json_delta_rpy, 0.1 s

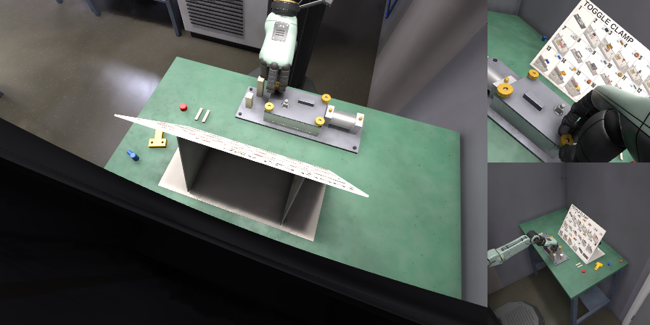R 504 67 896, 3 1 -100, 100 6 3, 12, tips 16 40 148, 32 70 149, 5 72 149, -14 51 68. Base. Camera 978 136 1405, -37 -14 -92, -33 94 -1

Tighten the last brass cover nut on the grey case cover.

{"arm": {"position": {"x": 0.4, "y": -0.3, "z": 0.0}, "rotation": {"roll": -0.1, "pitch": 0.1, "yaw": -1.6}, "grip": 0.00}}
